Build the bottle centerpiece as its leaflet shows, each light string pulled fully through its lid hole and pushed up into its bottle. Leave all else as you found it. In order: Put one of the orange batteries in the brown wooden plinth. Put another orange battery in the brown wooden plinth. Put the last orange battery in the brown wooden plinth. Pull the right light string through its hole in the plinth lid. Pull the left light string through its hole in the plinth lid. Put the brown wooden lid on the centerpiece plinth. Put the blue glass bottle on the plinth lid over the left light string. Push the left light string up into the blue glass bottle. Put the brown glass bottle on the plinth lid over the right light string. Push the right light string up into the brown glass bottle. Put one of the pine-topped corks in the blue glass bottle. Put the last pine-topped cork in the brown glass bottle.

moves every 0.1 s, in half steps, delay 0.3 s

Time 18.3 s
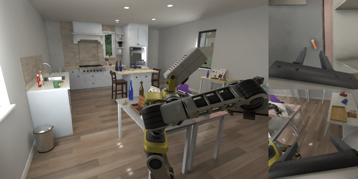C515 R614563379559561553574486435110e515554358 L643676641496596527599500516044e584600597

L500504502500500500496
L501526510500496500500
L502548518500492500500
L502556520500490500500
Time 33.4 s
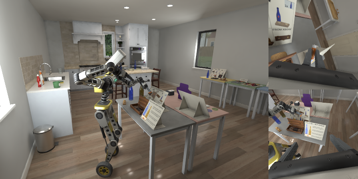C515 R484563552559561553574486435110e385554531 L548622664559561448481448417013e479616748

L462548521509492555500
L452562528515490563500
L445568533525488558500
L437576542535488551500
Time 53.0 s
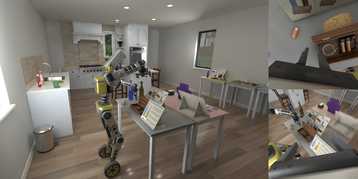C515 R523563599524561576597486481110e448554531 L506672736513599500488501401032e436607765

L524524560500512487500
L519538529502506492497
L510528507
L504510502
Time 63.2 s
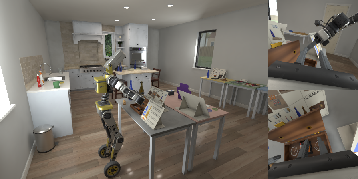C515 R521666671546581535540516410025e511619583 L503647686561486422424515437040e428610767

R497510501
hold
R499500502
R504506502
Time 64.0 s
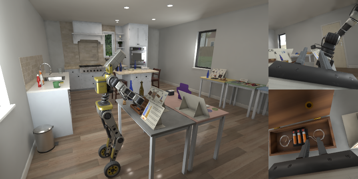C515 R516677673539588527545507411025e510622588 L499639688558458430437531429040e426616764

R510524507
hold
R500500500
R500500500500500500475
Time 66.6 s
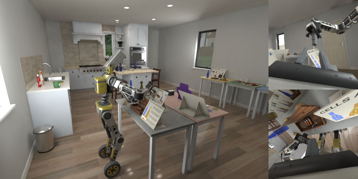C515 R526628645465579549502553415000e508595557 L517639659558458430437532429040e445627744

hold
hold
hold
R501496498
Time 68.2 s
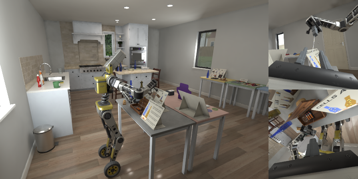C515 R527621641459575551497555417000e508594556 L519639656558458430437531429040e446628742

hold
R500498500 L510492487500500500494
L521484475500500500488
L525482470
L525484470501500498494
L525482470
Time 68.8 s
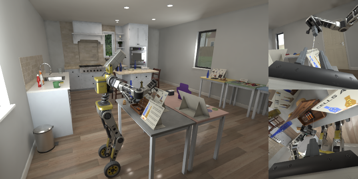C515 R527621641459575551497555417000e508594556 L521638654558458430437531429028e447628740

L524484474
L514490485
hold
L500500500
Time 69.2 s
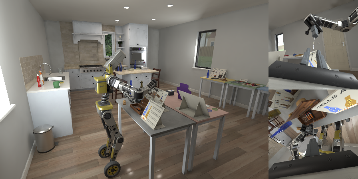C515 R527621641459575551497555417000e508594556 L525635648557458430437532429022e451627736

L500500500500498500478
hold
hold
hold
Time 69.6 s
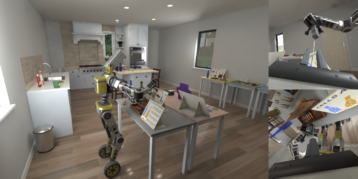C515 R527621641459575551497555417000e508594556 L527634646558458430437532429022e452627735

hold
hold
R500500500
R499502502500500500525
L500500500
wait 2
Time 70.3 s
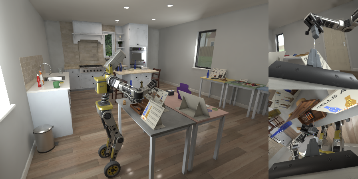C515 R527621641459575551497555417000e508594556 L527634646558458430438532429000e452628735

L499502502499500502500
R502496496 L498520513497498507500
R505490494 L495540524492492516500
R508488493 L494544531485484533500
R506488492 L496538531476478546500
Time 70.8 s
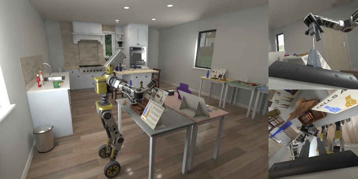C515 R527621641459575551497555417025e508594556 L527634647559458431437531428000e451628735

R506488492 L495534529473474552500
R506490492 L494532526472474553500
R504494495 L494532526472474553500e426548478
L493532528473472552500e440538473
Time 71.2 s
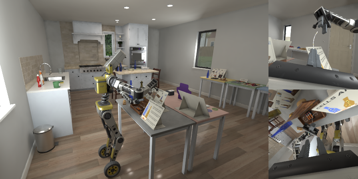C515 R528619640459575551497555417025e508593555 L527643653577469445443503418000e439637736

L492532527471472551500e460522481
L489534523471474552500
L489538523472474555500
L487538523473474556500
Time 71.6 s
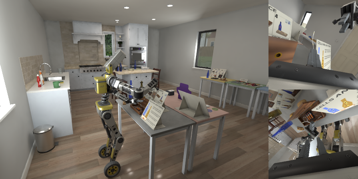C515 R529617639459575551497555417025e508593555 L525649659593491464463471412000e427644732

L485536522474474554500
R498504504498500499504 L483536521472474553500
R497526516496500494500 L482536520472474555500
R496552531493498488503 L482534518473476552500
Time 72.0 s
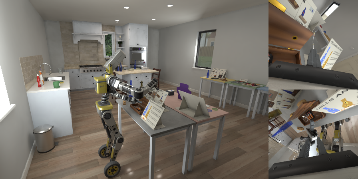C515 R529618639459575551497555417025e508593555 L522658665594529483503442418000e426645730

R496574547487498481500 L489520510484486530500
R493588556485498475503 L496506503495496511500
R494594559485498475500
R495594557485498475500e520528551
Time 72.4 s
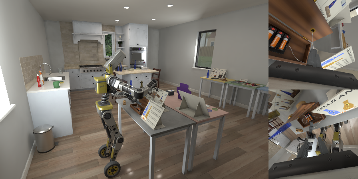C515 R528623642462579549500553415032e509595557 L519664669581558490538436433000e428646728

R495592557485498475500 L500500500
R495582553486498478500
R497550530491500487500
R500516509
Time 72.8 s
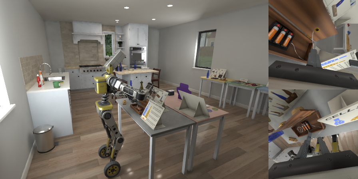C515 R527644655477590538511541409035e513601568 L519665669578562490542437435000e429645728

R500500500501500498500
hold
L502500501500502500500
L505500504497512501500
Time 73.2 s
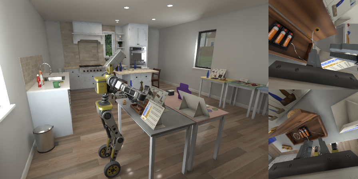C515 R527655662486594531515533407035e516606576 L519665669578562490542437435000e429645728

L507498508494524504500
L507496508491530505500
L506496507491530505500
L506498507491530505500
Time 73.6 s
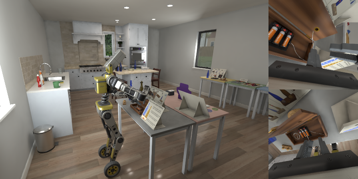C515 R526655662486594531516533407035e516606575 L519665669577562484538436433000e430643732

L507498508494528504500
L506498507496516503500
hold
hold
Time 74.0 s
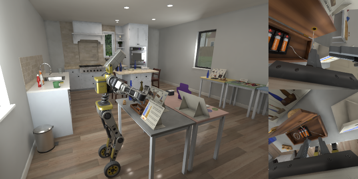C515 R526655662486594531516533407035e516606575 L521665671568563464525433430000e433635743

hold
R520478509495494502503 L505504503
R542458522490486502497 L511506505
R565452540488480501500 L516506508
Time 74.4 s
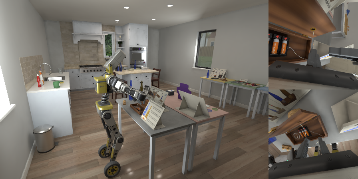C515 R526655662486594531515533407035e516606575 L521664672566563460522432430000e433634744

R580458551487478498500 L518504509
R586476556488482497500 L520502509
R586496556488484492500 L520500509
R575522560491488491500 L522502510
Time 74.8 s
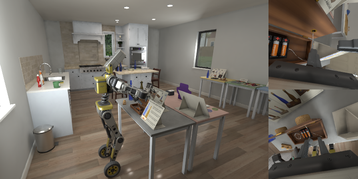C515 R538647668482596523526527407032e522600592 L524665673566563460522433430000e435634744

R559546561494492493503 L524502514
R527566546496496494500 L526504515
R494578526498500495495 L528504516
R481582513 L528502511
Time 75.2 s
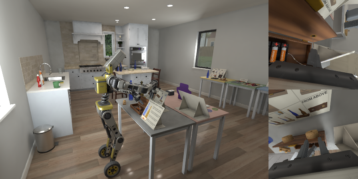C515 R553647679483597514536520409032e523596612 L528666675566563460522433430000e437632744

R480576508 L528504511
R482564505e491526500 L518502509
R486554498e494520495
R493534497 L500500500
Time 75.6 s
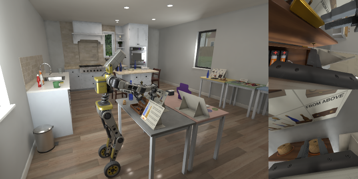C515 R554664687485598512538517409030e518603624 L535667678566563460522433430000e442629744

hold
hold
hold
R500500500500500500470
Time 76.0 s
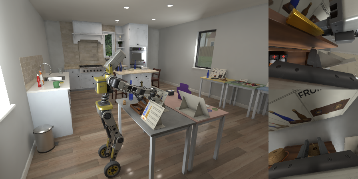C515 R552674687485598512538517409030e517606623 L536667679566563460522432430000e442629744

R500500500
hold
hold
hold
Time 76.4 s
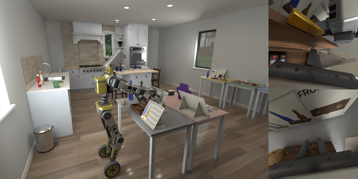C515 R552674687485598512538517409001e517606624 L536667679566563460522433430000e442629744

hold
L500500500500500500524
hold
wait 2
L496494505
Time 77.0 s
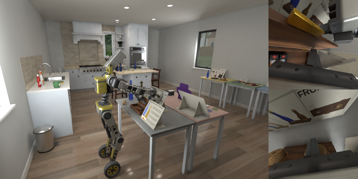C515 R551674687485598512538517409000e517606624 L536667679566563460522433430020e442629744

L483478516
R504498502 L474464527
R516494508 L471460528
R523484511 L475466524
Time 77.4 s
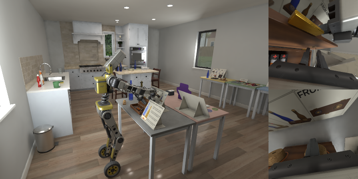C515 R552674687485598512538517409000e517606624 L535665680566563460522433430024e441628746

R520470509 L487482514
R513456506501500498500
R508448502504500495500
R510440498507498490500
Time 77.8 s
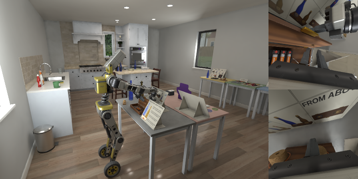C515 R555672688485598512538517409000e516604628 L530658685566563460522433430024e437626751

R511436496512498484500
R512434494517498479500
R512432493518498475500
R514430493519498474500e514482429
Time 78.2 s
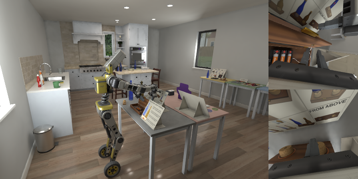C515 R557659689491598516540518410000e519600623 L530658685566563460522433430024e437625752

R514428493522498473500e512478433
R510440494517498477500
R504468497
R502494501504500497500
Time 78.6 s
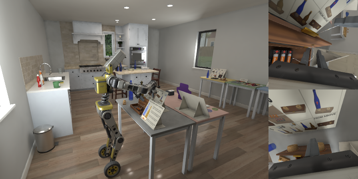C515 R560644687510595530545522413000e523597608 L530658685566563460522432430024e437625752

R501502503
hold
hold
R500500500499500502530
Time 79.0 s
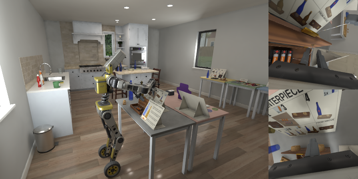C515 R561638686518592536547524415000e524595600 L530658685566563460522433430024e437625752

hold
hold
hold
L490506506505500503500
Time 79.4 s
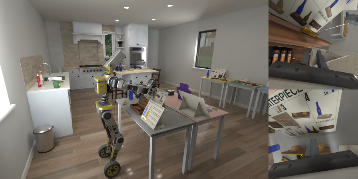C515 R561638686517592536547524415029e524595601 L530658685566563460522433430024e437625752

L466518521518498509500
R497492496 L440532538533498515500
R493470488 L418544552543496521500
R485452486505500494503 L410546559549494523500
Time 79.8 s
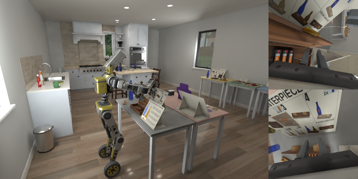C515 R561638686517592536547524415030e524595601 L528659686565566463523435427024e437625752

R469452492518496482500 L407542560551494524500
R459460503531494473500 L418540556548496521500
R454474509540490466500 L444540542537496515500
R453482511547486462503 L472536526523496511500
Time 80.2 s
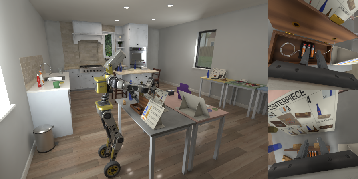C515 R557630684523588541550526417033e524593594 L508669700553584494534472410024e431623758

R451482510551482462500 L490520511513498506500
R446480506552478465500 L496506503
R441480503551474467500
R436480500550470469500
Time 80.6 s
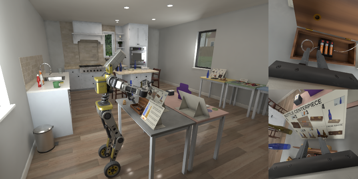C515 R547624686538560570566535433036e518601577 L500676706547588512538493408024e431624757

R430482498548466470500
R426482493546462473503
R421484489543458474500
R418486485542454476500
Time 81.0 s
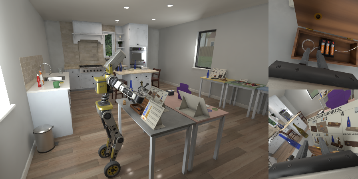C515 R535620687532525591584537460036e510609566 L500676706546588512538493408024e431624757

R418488481539452479500
R415490477535450481500
R415492473535446483500e511500514
R418496472532442484504e520500527
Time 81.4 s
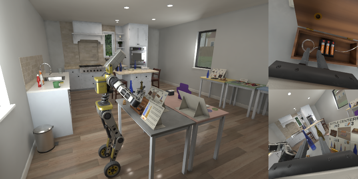C515 R515617684497487599597523506039e500616559 L500676706546588512538493408024e431624757

R424498468527442484500e523504535
R438500473521450488497e520506536
R469502485512472494500
R493500497
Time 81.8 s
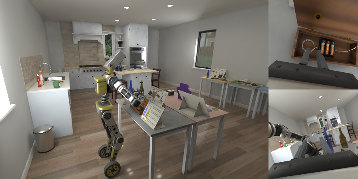C515 R498616678460470587590507544043e502616562 L500676706546588513538493408024e431624757

hold
hold
hold
hold
hold
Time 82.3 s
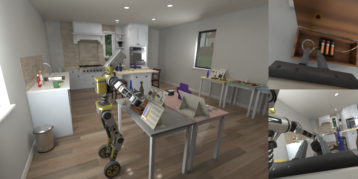C515 R492616676444466576581500559041e504617566 L500676706546588512538493408024e431624757

L518532504
L533564509
L531564508
L525546508
L514524504
hold
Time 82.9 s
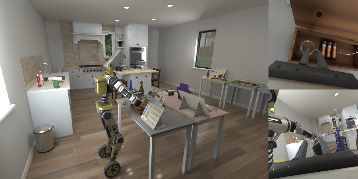C515 R492616676444466576581500559041e505617566 L504685708546588513538493408024e432626754

hold
L500500500500500500476
hold
hold
